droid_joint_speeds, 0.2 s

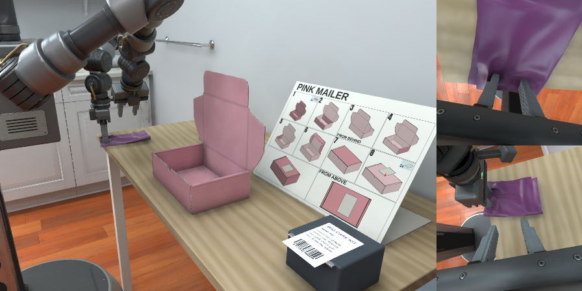R joints 128 25 -124 138 -21 1 -71, 362 -37 135, -1 58 -82, 100 1 0, 40. L joints 108 4 -109 143 -65 -2 38, 301 89 14, 0 -1 -100, -13 -99 1, 35. Torso joints 605. Base. Camera 69 -1195 425, 46 82 -34, 87 -49 0

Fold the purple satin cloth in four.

[0.00, 0.00, 0.00, 0.00, 0.00, 0.00, 0.00, 0.64, 0.00, 0.01, 0.00, 0.01, 0.00, 0.00, -0.01, 0.68, 0.000, 0.000, 0.000, 0.00]
